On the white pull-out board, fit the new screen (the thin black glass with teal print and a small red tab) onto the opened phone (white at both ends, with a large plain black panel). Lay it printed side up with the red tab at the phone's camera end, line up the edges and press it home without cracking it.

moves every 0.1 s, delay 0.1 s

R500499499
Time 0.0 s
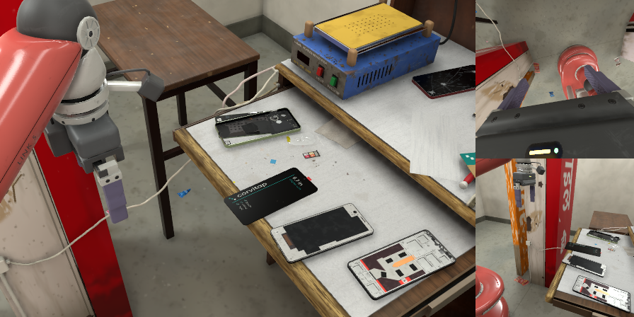C543 R454619363500600500554500416110e424604294

R500500499
Re499494497
Re497488493
Re496483491
Re496482491
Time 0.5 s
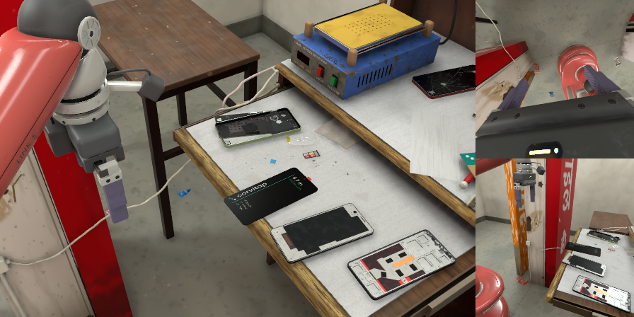C543 R454619363500600500554500416110e423600292

Re497481491
Re497482492
Re497484494
Re498488496
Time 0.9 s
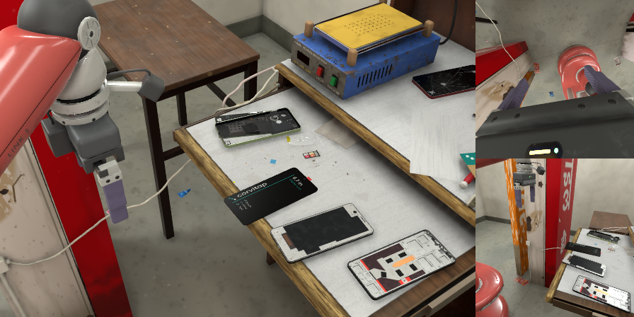C543 R454619363500600500554500416110e421593289

R500498499
hold
hold
hold
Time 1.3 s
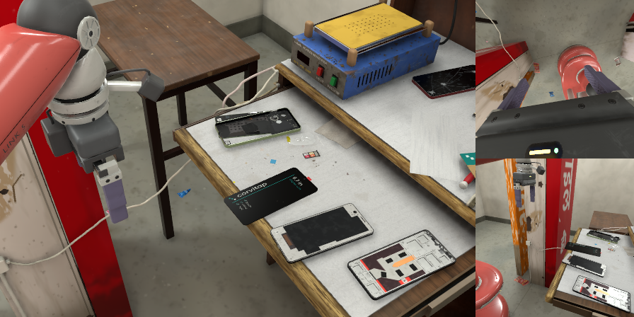C543 R454619363500600500554500416110e421591288

R502501500500500500484
R505502502
R509504504
R512505507
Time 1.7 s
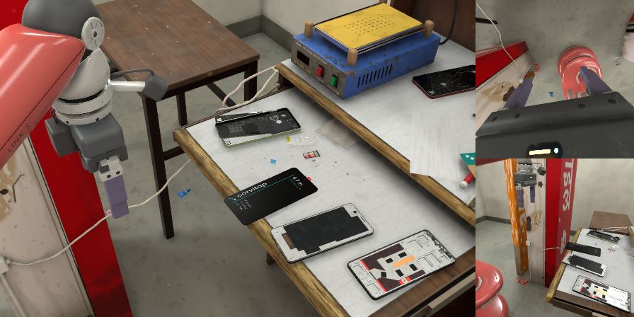C543 R456620364500600499554500416094e422591290

R515507509
R518510511
R522511514
R525511516
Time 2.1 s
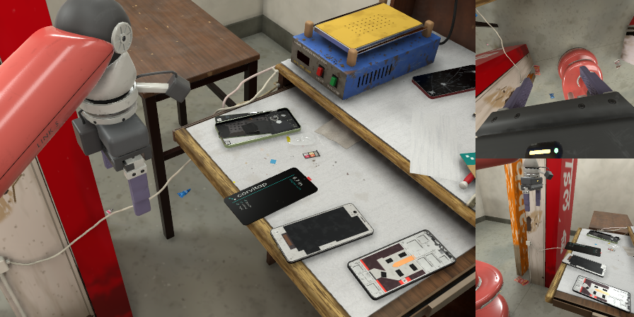C543 R463624369500600499554500416094e425592295

R527511517
R528512517501501500500
R528512517
R528513517
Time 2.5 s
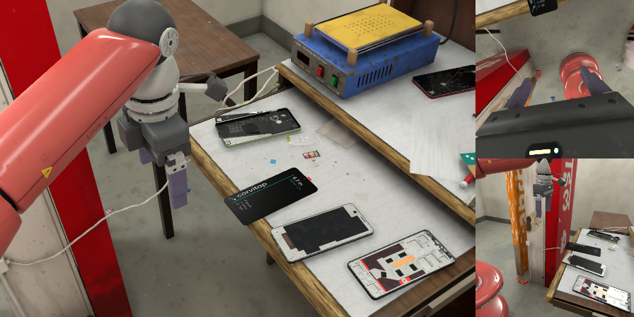C543 R475629377499600500553500415094e432595305

R529514518
R529515520
R530514520e517514529
R529514518
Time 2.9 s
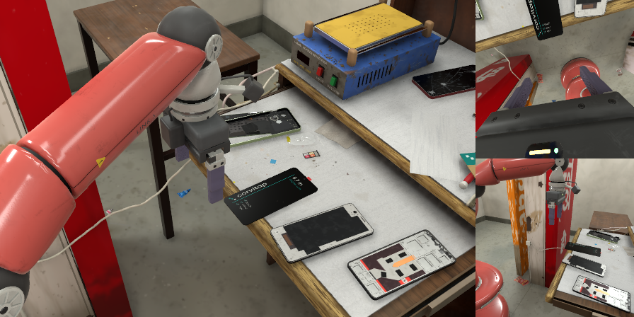C543 R487636385499600500553500415094e439600316

R527512517
R527511515500501499500
R525510514
R522510512
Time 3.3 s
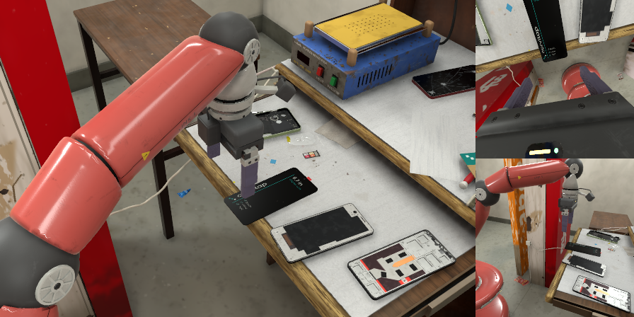C543 R498641392500600499552500415094e447607326

R519509510
R515507508
R510504506
R507502503
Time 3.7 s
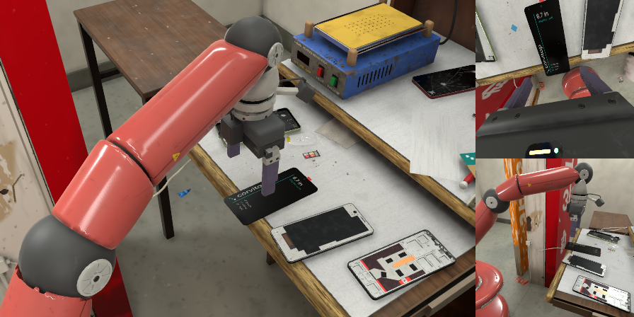C543 R505644396500600499552500415094e453613331

R503500501
hold
hold
hold
hold
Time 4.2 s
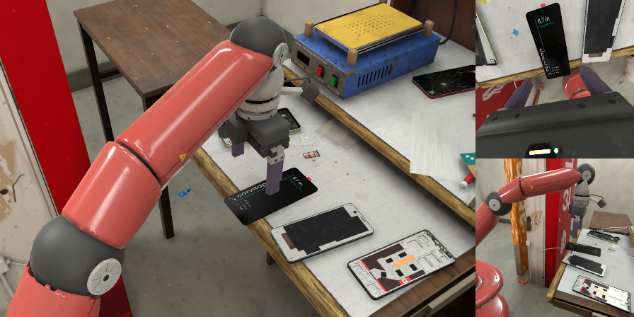C543 R505644396500600500552500415094e454614332

hold
R500499498
R500498498
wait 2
R499499498
hold
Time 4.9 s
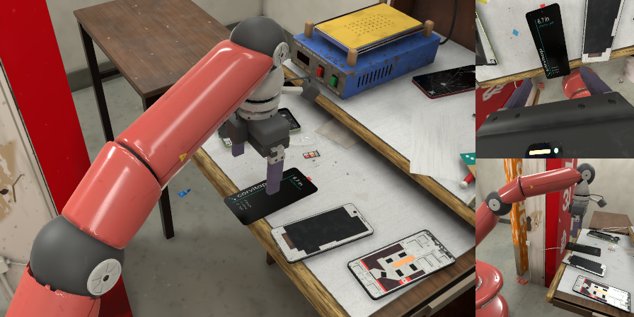C543 R506644396500600500552500415094e454614332

R500500499
R501502500
R503504501
R504506501
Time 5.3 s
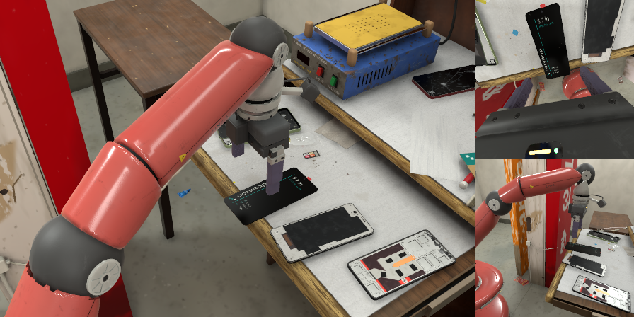C543 R506645396500600500552500415094e454615332

R506509502
R507511503
R508512504
R508513504
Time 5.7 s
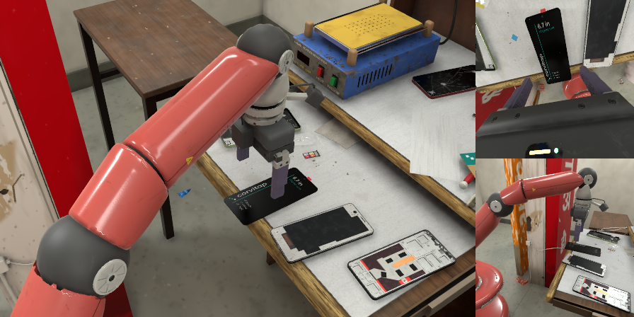C543 R508649398500600500552500415094e456617334

R508513503
R508512502501499500500
R507511502
R507509502
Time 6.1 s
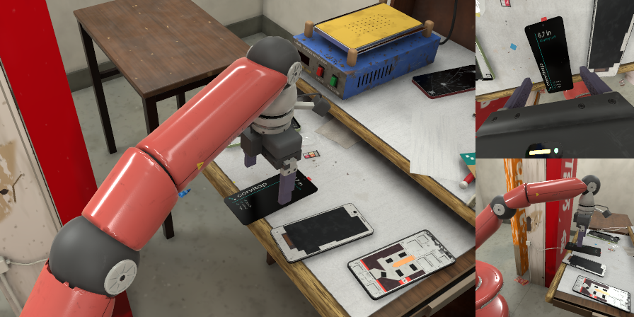C543 R512654400500600500553500415094e458619335

R505507501
R504505500
hold
hold
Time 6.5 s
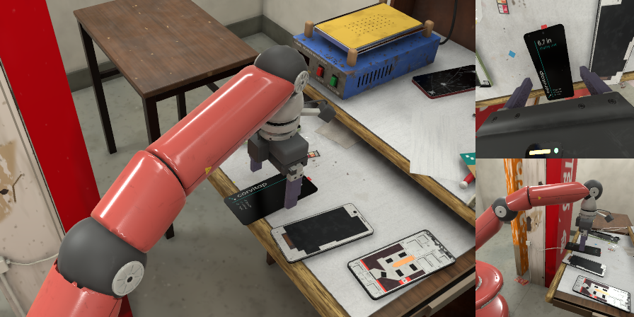C543 R514657400500600500553500415094e459620335

hold
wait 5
R500499499500500500492
R500500499
R499501499
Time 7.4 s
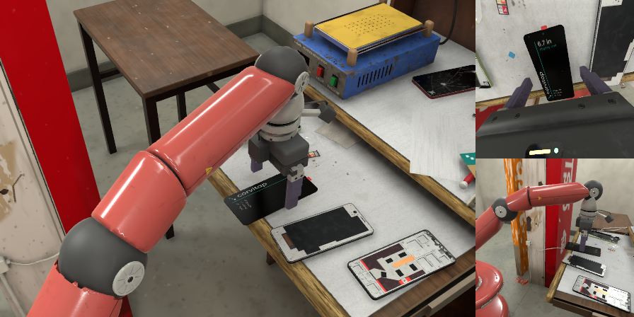C543 R514657401500600500553500415086e459620336

R499502498
R499503499
R500504499499500500500
R499505499
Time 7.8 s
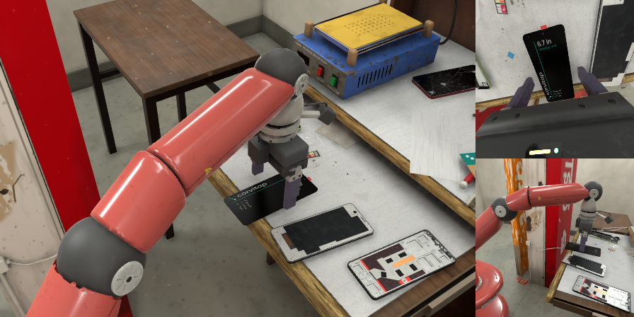C543 R514659401500600500553500415086e459620335

R499505499
R499503499
R500503500
R500503500
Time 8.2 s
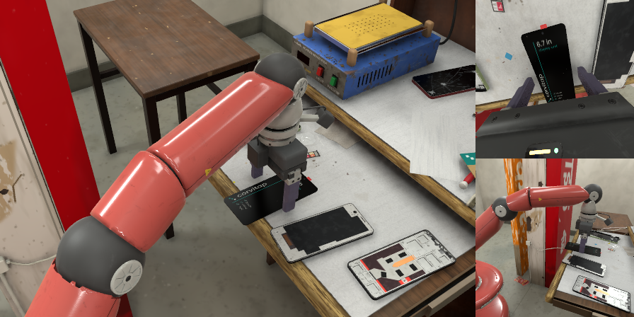C543 R514661401500600499553499415086e459620336

R500502499
R499501498
hold
R499500499
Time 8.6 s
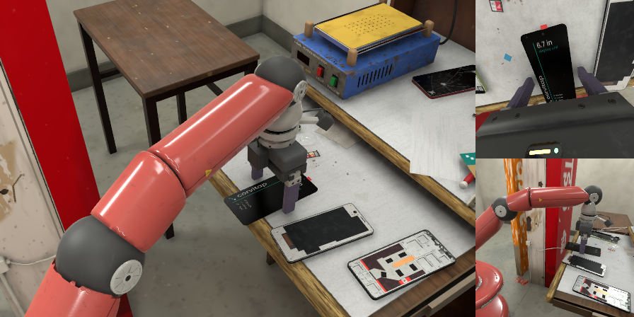C543 R514662401500600499553499415086e458619335

hold
R500501499
hold
R499500498
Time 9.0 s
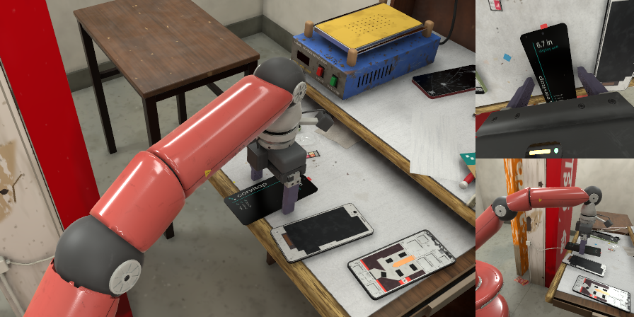C543 R514663401500600499553499415086e458619335

hold
R499500499
hold
hold
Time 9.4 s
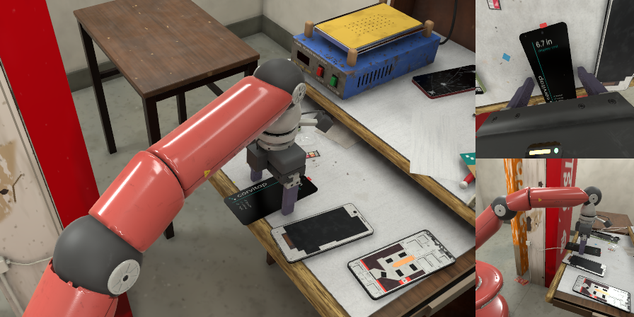C543 R514663401500600499553499415086e458619335

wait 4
R499500499
hold
hold
hold
R500500499
hold
hold
hold
R500501499
R500502499
R500499499
hold
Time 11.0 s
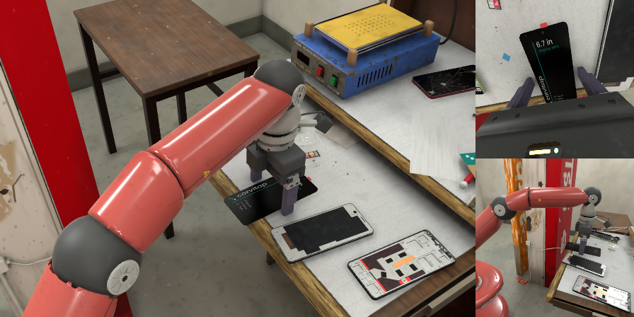C543 R513663401500600500553500415086e458619335

hold
R500499498500500500500
hold
hold
R499499499500500500497
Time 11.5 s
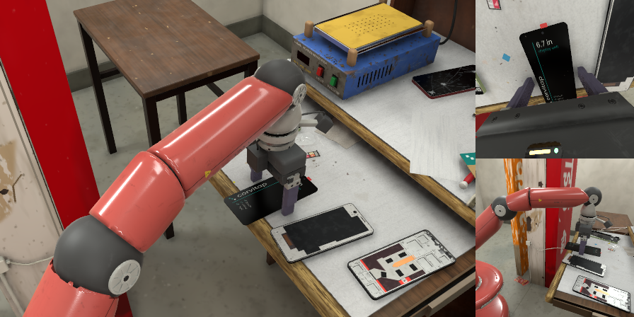C543 R514663401499600499553500415086e458619335

R500499499
R500498499500500500497
hold
R500499498500500500497
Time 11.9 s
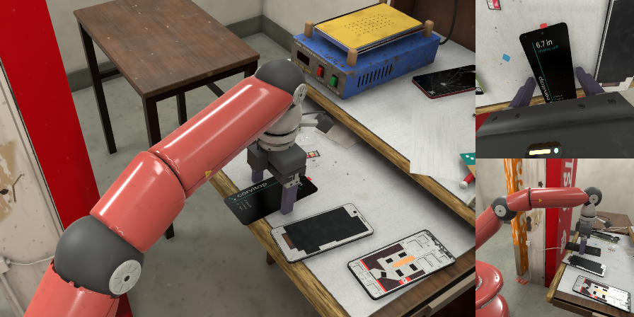C543 R514663401499600499553500415080e458619335

hold
R500499499500500500497
hold
R499499499500500500497
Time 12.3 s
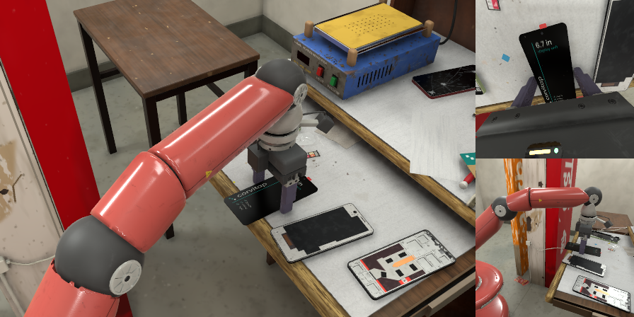C543 R514663401499600499553500415074e459620335

hold
R499500499500500500497
hold
hold
R500499499500500500497
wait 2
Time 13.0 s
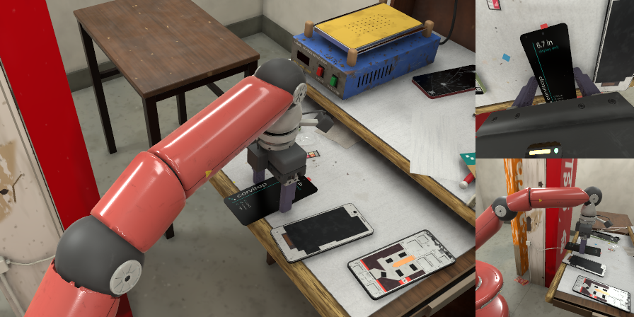C543 R514663401499600499553499415072e459620336

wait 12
R499497499
R499496499
R499495499
R499495499
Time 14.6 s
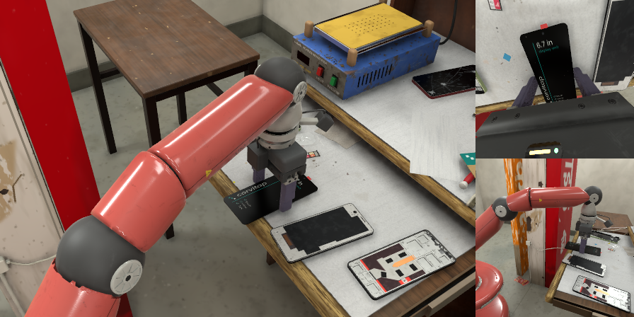C543 R514662401499600499553499415072e459620336

R500494499
R500494499
R501494498
R501494497
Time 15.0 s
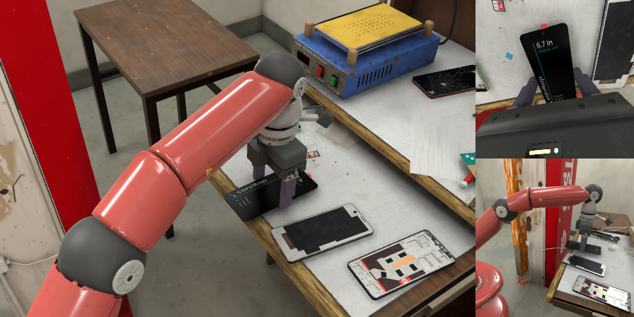C543 R514660401499600499553499415072e459621336

R501494496
R502495495
R503495494500501500500
R505496493
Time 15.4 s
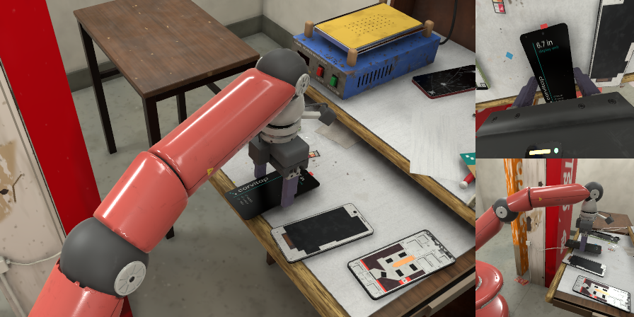C543 R515658400499600499553499415072e460620335

R505497493500501500500
R506497492501502500500
R506497491
R507498490500502500500
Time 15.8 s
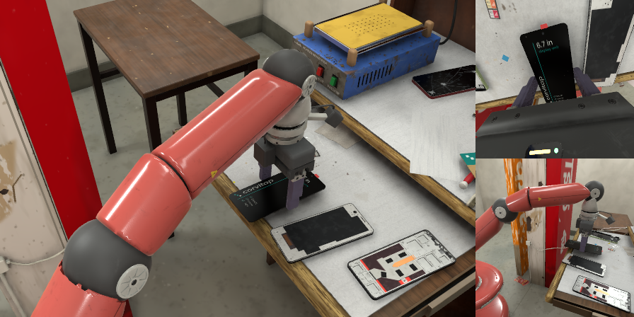C543 R517657397499600499551500414072e461620334

R507500491
R508500490500502500500
R509499489
R509499489500502500500
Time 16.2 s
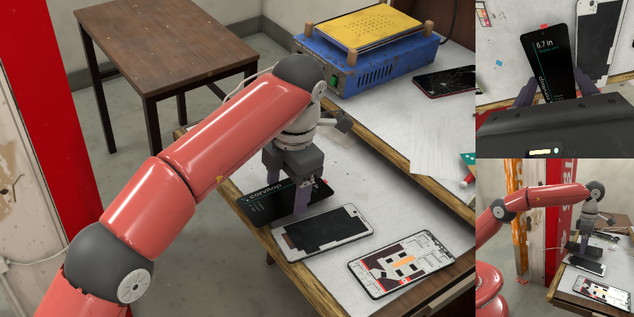C543 R520657394499600499549500413072e462619332

R508500490500502500500
R507499490500502500500
R507498490500502499500
R508498491500502499500
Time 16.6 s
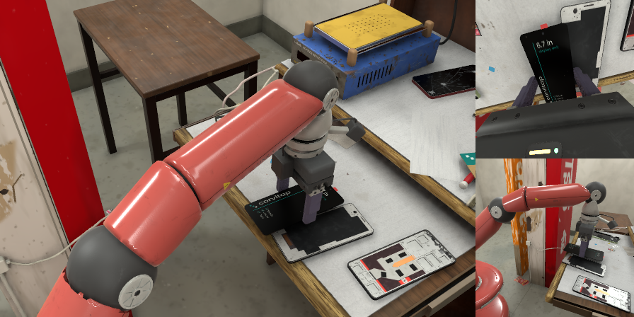C543 R524657390499600499547499412072e463619331

R509499491500502500500
R510499490500502500500
R508499490500502500500
R507499490501502500500
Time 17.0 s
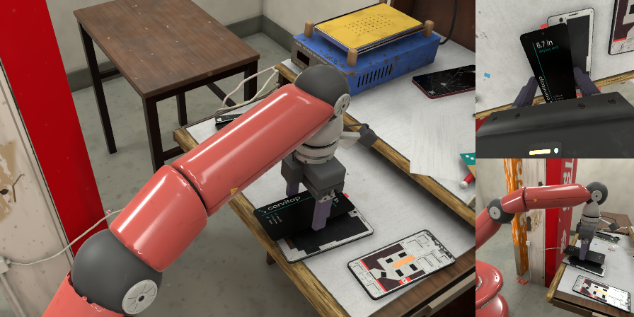C543 R528657386500600499544499410072e465619329

R507499490501502500500
R507500491500502500500
R506501492
R506502492500501500500
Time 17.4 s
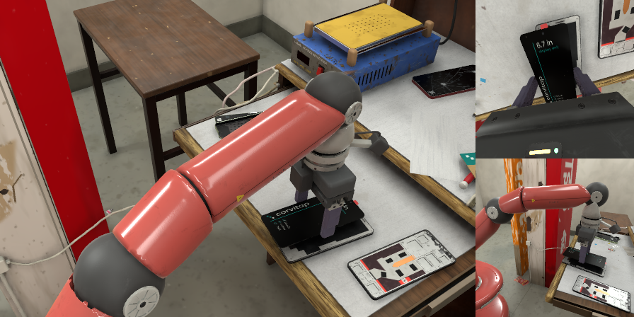C543 R530658383499600499542499409072e466619328

R506501492
R505501493500501500500
R503502495500501500500
R502502496
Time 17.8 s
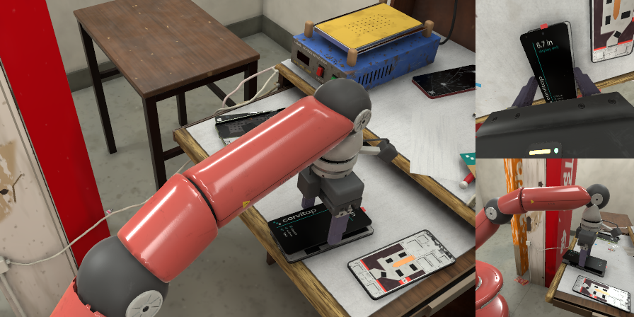C543 R533659380499600499541499409072e467619327

R501502497
hold
R500501499500501500500
hold
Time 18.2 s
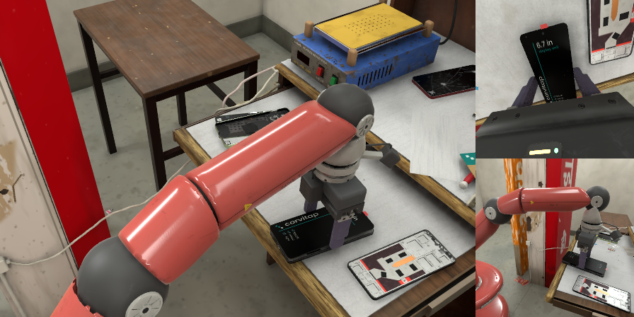C543 R533660380499600499540499408072e467618327

R500500499
R500500498
hold
hold
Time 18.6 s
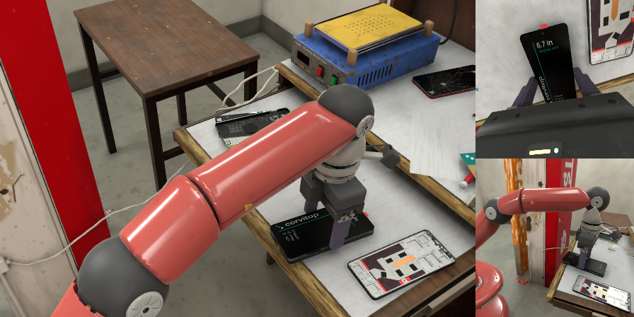C543 R533660380499600499539499408072e467618326

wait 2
R499500499
R499500498
R499500498
R500500498
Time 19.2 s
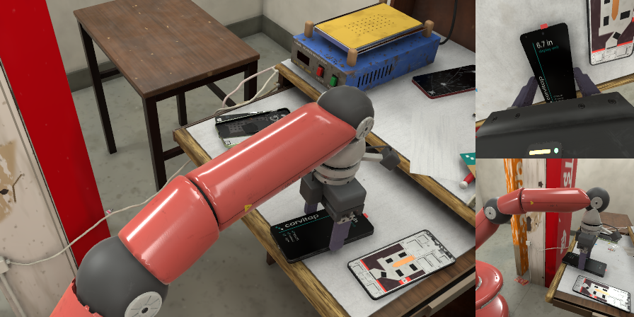C543 R533660379499600499539499408072e467618326

R500501499
hold
hold
hold
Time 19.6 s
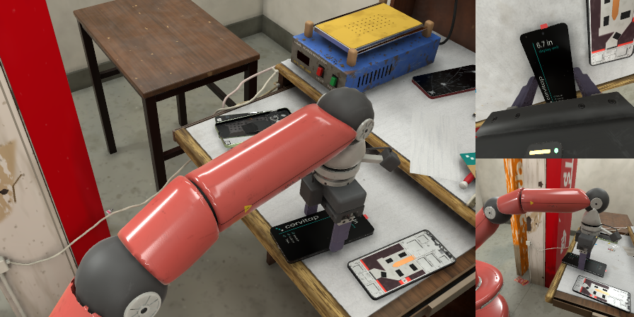C543 R533661379499600499539499408072e467618326

hold
hold
hold
R500500499
hold
R500500499
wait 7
R500500499
R500500498
hold
hold
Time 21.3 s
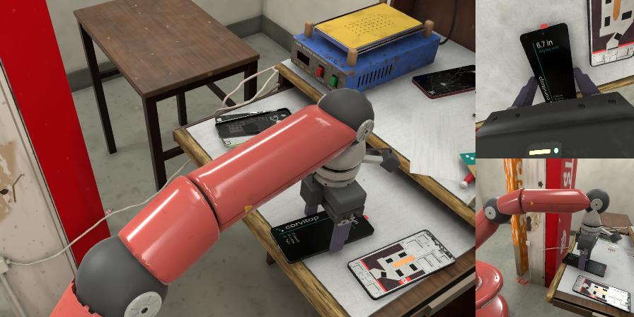C543 R534661379499600499539499408072e467618326

R500499499
hold
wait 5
R500500499500500499510
hold
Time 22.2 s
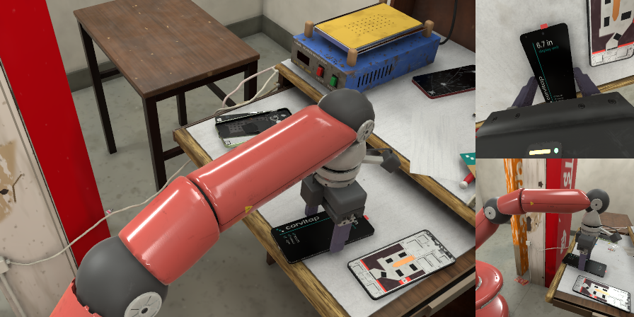C543 R534661379500600499539499408072e467618326

hold
R499499500
hold
hold
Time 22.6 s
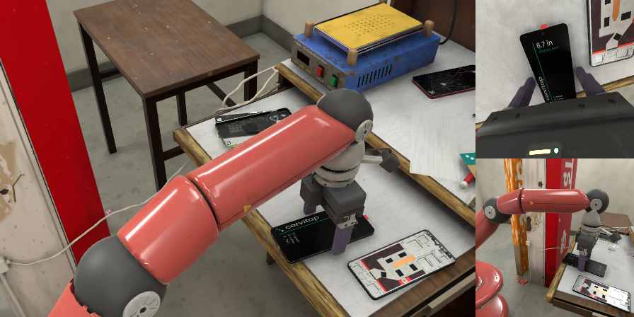C543 R534662380500600499539499408082e466618326

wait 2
R500498499
R500497499
R500496499
R500495499
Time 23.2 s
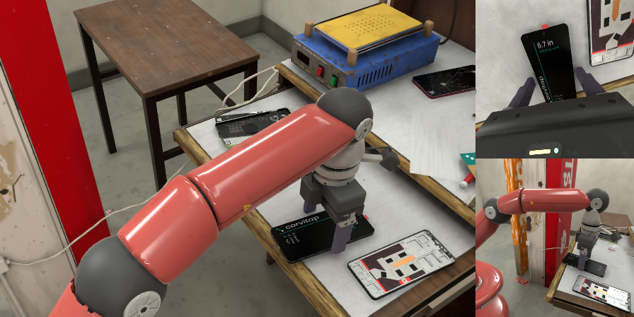C543 R534661380500600499539499408082e467618326

R500495498
hold
hold
hold
